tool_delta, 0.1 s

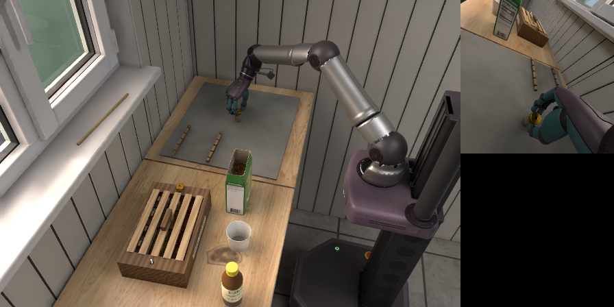R 29 988 1292, 0 100 0, -72 0 -70, 24, tips 15 26 124, 24 64 126, 6 67 125, -10 40 67, -21 39 59. Base. Camera 1052, 0 69 72, 100 1 0

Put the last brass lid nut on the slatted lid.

R500500500500500500483t500505500i500499500m501500500r500500500l499500500 B500500500
